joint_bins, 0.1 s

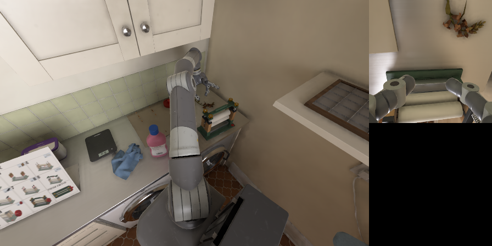R joints 42 64 -26 44 -22 95 22, 448 -613 196, -28 -10 -96, -28 -94 18, 44, tips 0 -34 176, 30 124 157, 0 33 178, -30 124 157. Torso joints 906. Base. Head -49 49. Camera -9 98 862, 43 -49 -76, -75 -66 0

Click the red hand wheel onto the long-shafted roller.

124 126 133 134 125 116 111 73 128 128 128 128 128 128 128 128 128 128 128 128 128 128 128 128 128 128
